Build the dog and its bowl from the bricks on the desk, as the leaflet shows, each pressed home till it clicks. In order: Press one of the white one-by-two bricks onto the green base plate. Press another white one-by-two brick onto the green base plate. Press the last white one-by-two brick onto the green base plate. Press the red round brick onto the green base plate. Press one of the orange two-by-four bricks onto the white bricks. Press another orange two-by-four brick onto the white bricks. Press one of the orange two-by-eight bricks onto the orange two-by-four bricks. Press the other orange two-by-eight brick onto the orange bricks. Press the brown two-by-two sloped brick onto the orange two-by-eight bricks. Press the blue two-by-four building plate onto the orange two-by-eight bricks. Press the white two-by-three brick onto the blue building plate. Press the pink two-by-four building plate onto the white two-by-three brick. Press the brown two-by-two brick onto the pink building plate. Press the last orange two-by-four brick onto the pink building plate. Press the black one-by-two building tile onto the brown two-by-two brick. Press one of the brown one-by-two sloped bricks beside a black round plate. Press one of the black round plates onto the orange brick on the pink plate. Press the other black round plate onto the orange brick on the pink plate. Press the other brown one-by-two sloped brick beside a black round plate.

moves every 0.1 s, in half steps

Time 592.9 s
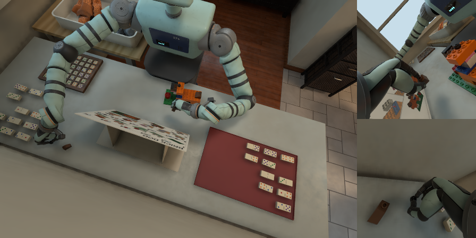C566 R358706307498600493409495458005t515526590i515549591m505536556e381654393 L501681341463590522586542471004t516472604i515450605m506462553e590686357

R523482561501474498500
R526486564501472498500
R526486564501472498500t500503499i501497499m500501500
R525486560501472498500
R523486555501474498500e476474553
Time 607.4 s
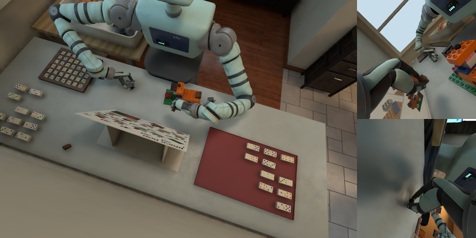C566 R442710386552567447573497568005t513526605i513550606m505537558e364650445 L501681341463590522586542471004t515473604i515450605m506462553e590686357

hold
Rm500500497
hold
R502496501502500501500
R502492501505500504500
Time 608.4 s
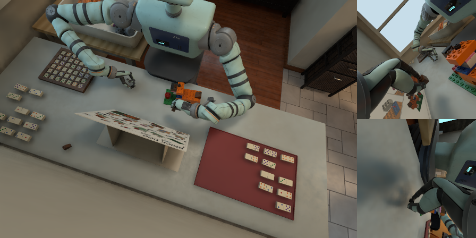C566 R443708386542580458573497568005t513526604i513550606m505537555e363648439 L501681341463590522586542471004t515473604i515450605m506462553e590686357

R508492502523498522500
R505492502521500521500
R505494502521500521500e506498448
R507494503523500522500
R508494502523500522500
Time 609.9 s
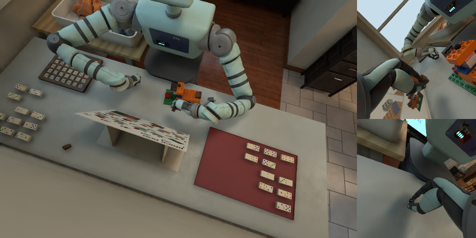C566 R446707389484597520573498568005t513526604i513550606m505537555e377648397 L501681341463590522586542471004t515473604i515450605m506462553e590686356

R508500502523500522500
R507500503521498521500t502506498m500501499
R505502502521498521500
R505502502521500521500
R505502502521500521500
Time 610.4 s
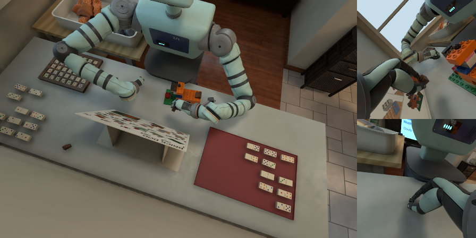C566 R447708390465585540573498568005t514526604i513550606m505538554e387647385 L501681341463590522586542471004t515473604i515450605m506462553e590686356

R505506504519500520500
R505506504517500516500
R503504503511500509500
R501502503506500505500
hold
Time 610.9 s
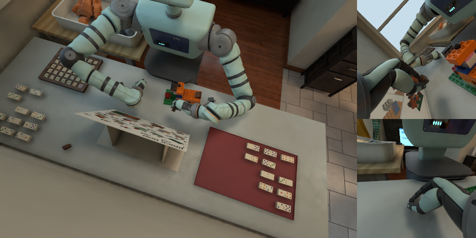C566 R448709390455573551574498568005t514526604i513550606m505538554e393648379 L501681341463590522586542471004t515473604i515450605m506462553e590686356

hold
hold
hold
R501500503
Rt499506499
R499500502
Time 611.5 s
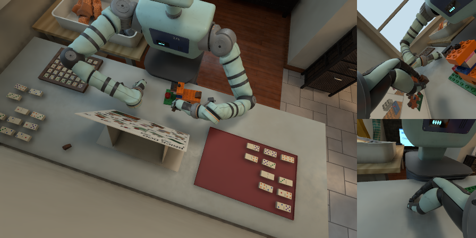C566 R448710390455573551573498568005t513526604i513550606m505538554e394649379 L501681341463590522586542471004t515473604i515450605m506462553e590686356

R499500502
R499500502
R499500502
R499500502 Lt500485495
R499500502
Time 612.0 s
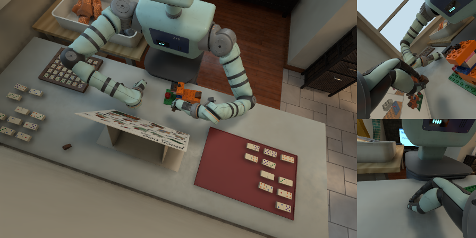C566 R448710390455573551574498568005t513526605i513550606m505538554e394649379 L501681341463590522586542471004t515473604i515450605m506462553e590686356

R499498502
hold
hold
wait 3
Rt500503499i500497499
Rt501500500i500499500
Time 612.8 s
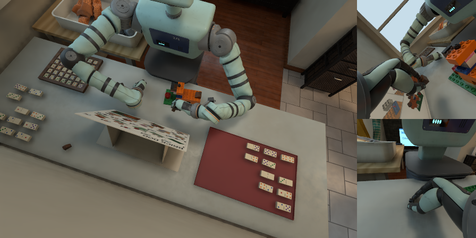C566 R448710390455573551574498568006t513526605i513550606m505538554e394649379 L501681341463590522586542471004t515473604i515450605m506462553e590686356

Rt500499500i500501500
Rt500498500i500502500
Rt500498500i500502500
Rt500497500i500503500
Rt500495500i500505500m500500502
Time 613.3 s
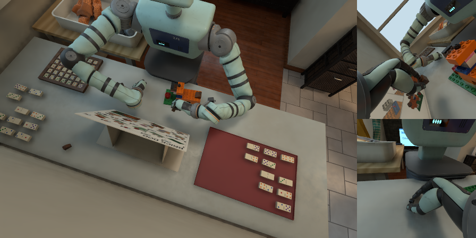C566 R448710390455573551574498568010t513523605i513553606m505538554e394649379 L501681341463590522586542471004t515473604i515450605m506462553e590686356

Rt499497500m500498504
Rm500498504
Rm500500502
Rm500500502
Rm500500502
Rm500500502
Rm500500502
Rm500500502
hold
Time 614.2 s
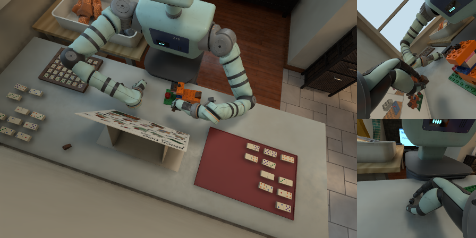C566 R448710390455573551574498568013t513520605i513557606m506536562e394649379 L501681341463590522586542471004t515473604i515450605m506462553e590686356

Rt499499500m500500502
Rm500501501
Rt498499500
hold
Lt502485495
R498498504
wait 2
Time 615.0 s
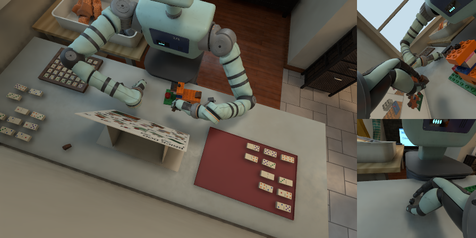C566 R448710390455573551574498568014t512520605i513557606m506537562e393649379 L501681341463590522586542471004t515473604i515450605m506462553e590686356

R499498502496500498500
R498498504492500494500
R498496505486500487500
R496492505481500483500
R496492505479500479500t499500500
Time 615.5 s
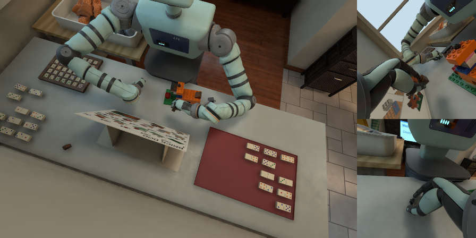C566 R448710391463583541573499568015t512520605i513557606m506537562e389649383 L501681341463590522586542471004t515473604i515450605m506462553e590686356

R498494505478500477500t501502500
R498494505478500477500
R495494506477502478500
R495496506477502478500
R496496505475500478500
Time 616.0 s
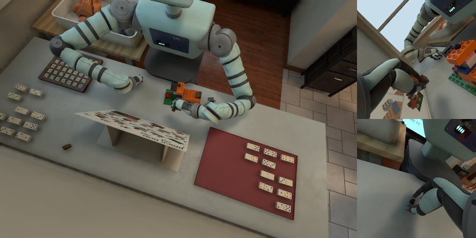C566 R448709391483596521573498568013t513522605i513557606m506537562e379650395 L501681341463590522586542471004t515473604i515450605m506462553e590686356

R496496505475500478500
R496498505478500477500
R498498505478500477500
R497498507477502478500
R497498507475502478500
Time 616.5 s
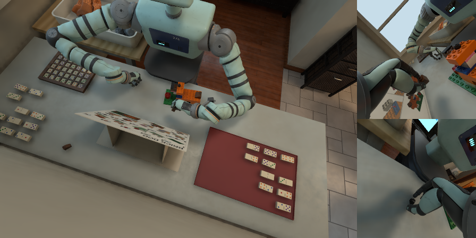C566 R447709391504600498574498568013t513522605i513557606m506537562e370651409 L501681341463590522586542471004t515473604i515450605m506462553e590686356

R498498505475500478500
R496498505477500478500
R495498506478500477500
R497500507476500476500
R499502506476502476500
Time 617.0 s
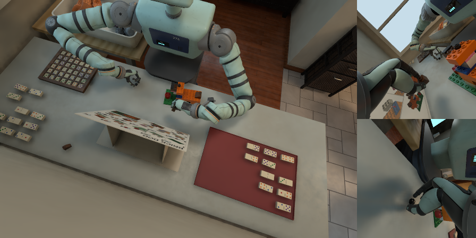C566 R447709392526594476573498568013t513522605i513557606m506537562e365651426 L501681341463590522586542471004t515473604i515450605m506462553e590686356

R498502505477502478500
R498502505480500482500
R498502504484500486500
R499500502491500491500
R499498502495500496500
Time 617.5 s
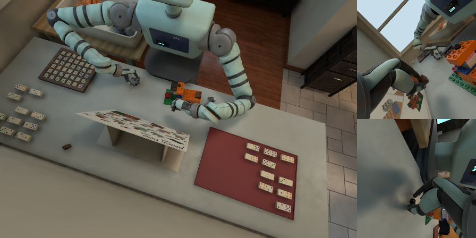C566 R447710392537585462573498568013t512522605i513557606m506537562e364650437 L501681341463590522586542471004t515473604i515450605m506462553e590686356

hold
R502498501
hold
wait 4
R504498502
hold
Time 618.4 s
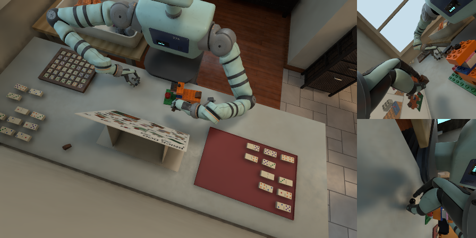C566 R447710392537585462573498568013t512522605i513557606m506537562e363650437 L501681341463590522586542471004t515473604i515450605m506462553e590686356

Rt501501500
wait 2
Rt500505500i500493500
R502496501
Rt500505500i500492500
Rt500505500i501492500
R500498500t501503499i501495498
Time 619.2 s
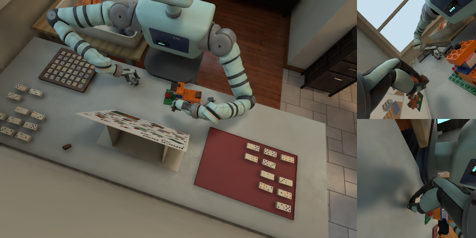C566 R447710392537585462573498568006t512526605i513551607m506537562e364650437 L501681341463590522586542471004t515473604i515450605m506462553e590686356

Rt501507497i502491496m500500498
Rt501508497i501492496m500500497
Rt501511498i501491498
Rt501510498m500500497
R504494502503500503500
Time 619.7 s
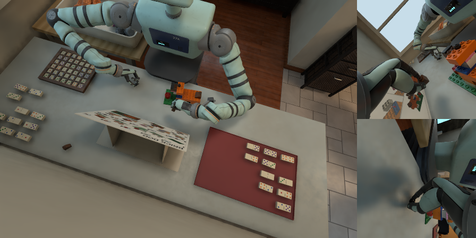C566 R447710391537585462573498568005t513526605i513550606m506537559e364650437 L501681341463590522586542471004t515473604i515450605m506462553e590686356

R504490500508500506500
R505486498512500512500t500509498i502490497m500500497
R508486497517500516500
R511490496522500519500
R511492494523500522500
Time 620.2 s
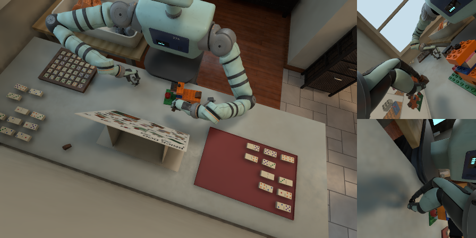C566 R448708391527593474574497567005t512526605i514549607m506537555e365651427 L501681341463590522586542471004t515473604i515450605m506462553e590686356

R513494495520498523500
R512494497521498521500
R512494497523500522500
R513494495523500522500
R513496495521500521500
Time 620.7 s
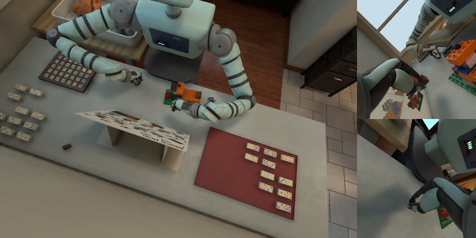C566 R451707390507600496574498568004t512526605i514549607m506537555e371652409 L501681341463590522586542471004t515473604i515450605m506462553e590686356

R511496496521500521500
R511498496523500522500
R511498496523500522500t502509498m500500499
R511498496521500521500
R511500494521500521500
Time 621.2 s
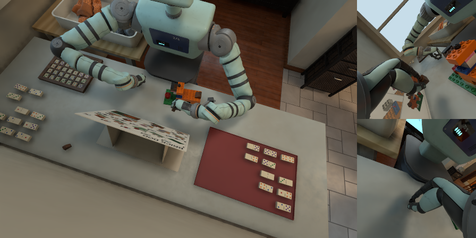C566 R453707389487598517574498567005t512526605i514549607m506537555e379651394 L501681341463590522586542471004t515473604i515450605m506462553e590686356

R511500494521498521500
R511500496521498521500
R511500496521500521500
R511500496521500521500
R510504498521500521500
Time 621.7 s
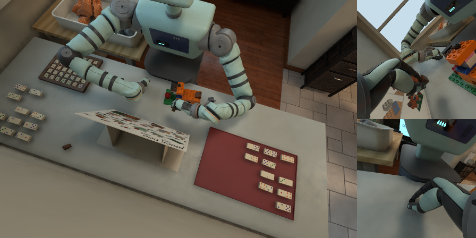C566 R455708388468587537574498568005t513526605i514549607m506537554e391650381 L501681341463590522586542471004t515473604i515450605m506462553e590686356

R509506500519500517500
R505504498514500513500
R503502499507500508500
R501502503503500503500
hold
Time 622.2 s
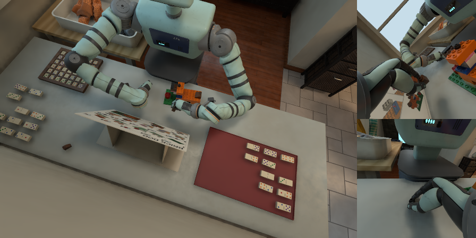C566 R457709388459578547574498567005t513526605i514549607m506537554e398650377 L501681341463590522586542471004t515473604i515450605m506462553e590686356

R499498502
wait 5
R497496503
hold
hold
hold
hold
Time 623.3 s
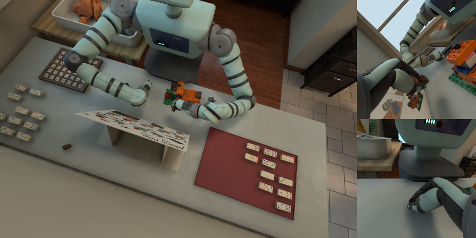C566 R456709388459578547574498567005t513526605i514549607m506537554e397650377 L501681341463590522586542471004t515473604i515450605m506462553e590686356

R499500502
Rt503509497i501491497
R501500503
R501500503
R499502502
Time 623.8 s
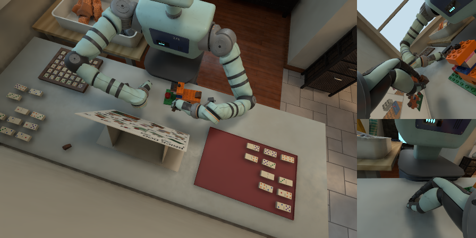C566 R456710388459578547574498567004t515526605i513549606m506537554e397651377 L501681341463590522586542471004t515473604i515450605m506462553e590686356

Rt499509498
hold
R499500502
hold
R499498502
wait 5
Rt500507498i501493498
Rt500502499i500498499
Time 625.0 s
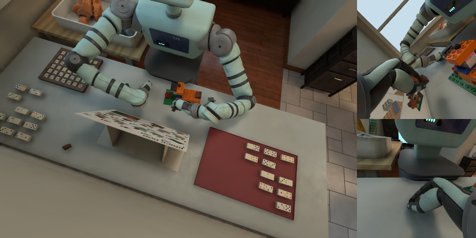C566 R456710388459578547574498567005t514526605i513549606m506537554e397651377 L501681341463590522586542471004t515473604i515450605m506462553e590686356

Rt500499500i500501500
Rt500499500i500501500
Rt500498500i500502500
Rt500498500i500503500
Rt499494500i499507500m500500501
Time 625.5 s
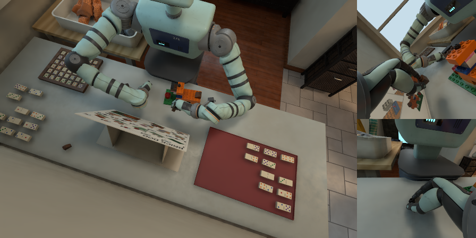C566 R456710387459578547574498567008t514524605i513552606m506537554e397651377 L501681341463590522586542471004t515473604i515450605m506462553e590686356

Rt499491500i499511499m500500502
Rt498492499m500498504
Rt498494499m500500505
Ri500499500m500500505
Ri500497500
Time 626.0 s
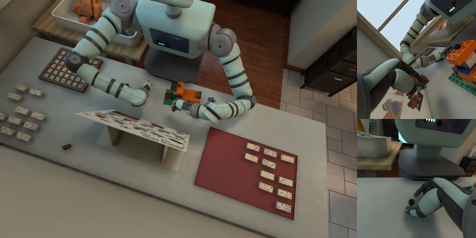C566 R456710388459578547574498567021t513515604i513562605m506536560e397651377 L501681341463590522586542471004t515473604i515450605m506462553e590686356

Rt498499500m500500502
Rt498500500
hold
Rt498501500
hold
Rt498502500
R498494504497500497500
R498490504494500495500t498503501
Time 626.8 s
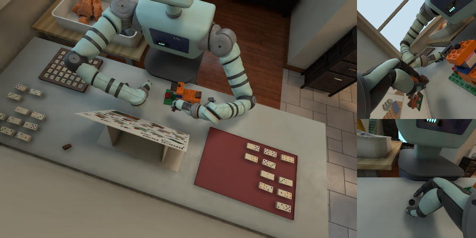C566 R456710388460579546574499567018t512517604i513559605m506536562e397651377 L501681341463590522586542471004t515473604i515450605m506462553e590686356

R498486504488502488500t500502501
R498484505481504483500t501503500
R496488505478506481500
R496492505476510480500
R496494505476512480500
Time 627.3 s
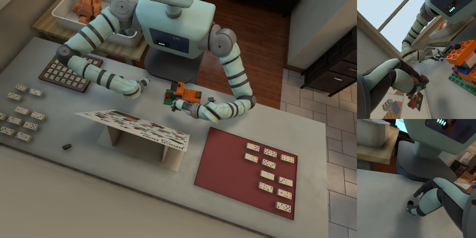C566 R456708388474591533577499564015t512520604i513559605m506536562e387650385 L501681341463590522586542471004t515473604i515450605m506462553e590686356

R496496505476510480500
R496496505476510480500
R495494506478510481500
R495494506478510481500
R496496505480510482500
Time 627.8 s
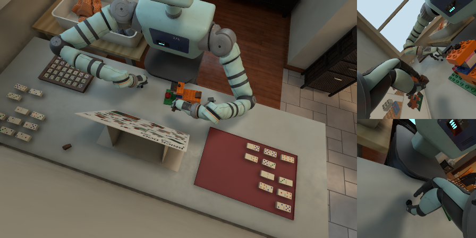C566 R455707388496599511583498555015t512520604i513559605m506536562e376652398 L501681341463590522586542471004t515473604i515450605m506462553e590686356

R497498503486508487500
R498498504493504492500
hold
R502498501498500499500
hold
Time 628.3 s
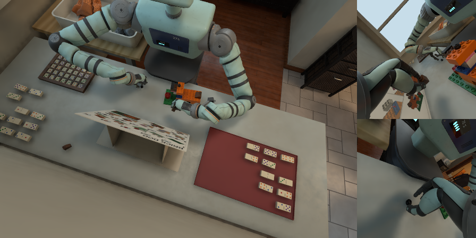C566 R455707388501600505585497553015t512520604i513559605m506536562e373653404 L501681341463590522586542471004t515473604i515450605m506462553e590686356

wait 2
Rt500499500i500501500
Rt500493501i499508501
Rt500482502i500519501
Rt500474499i500524499
Rt501477497i501521497
hold
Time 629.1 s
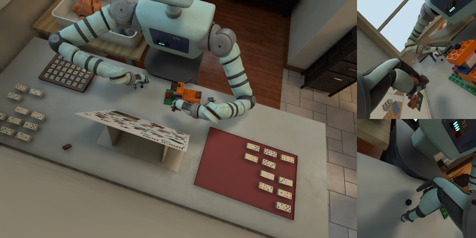C566 R455707388501600505585497553051t512496605i512584605m506536562e373653404 L501681341463590522586542471004t515473604i515450605m506462553e590686356

hold
Rt500497500
hold
Rt500501501i500498501
Rt500509499i500490498
Rt500514495i500483490
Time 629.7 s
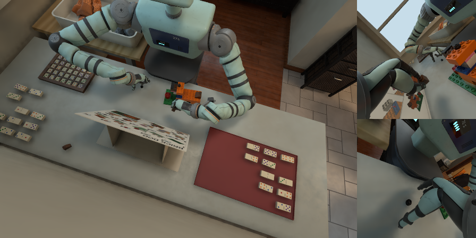C566 R455707388501600505585497553057t513491604i513585605m506536562e373653404 L501681341463590522586542471004t515473604i515450605m506462553e590686356

Rt500512494i500486488
Ri501490489
Rt497500492i501490495
Ri501490499
Ri500495500
